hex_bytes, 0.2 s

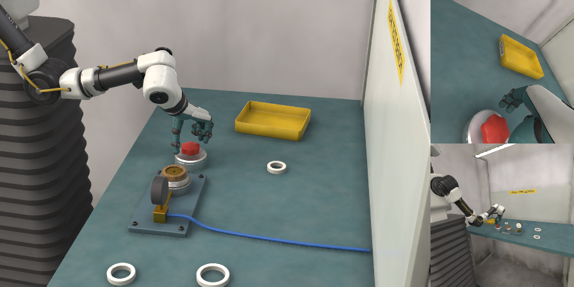R -64 768 1415, 0 100 0, 71 0 71, 76, tips 16 1 124, 24 92 126, 6 92 126, -10 40 59, -22 41 54. Base. Camera 1679, 0 48 88, 100 0 0

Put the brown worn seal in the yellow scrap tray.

79875E6ED7EE7F17E63458008008008008008008008008008008008008047F982A800800800
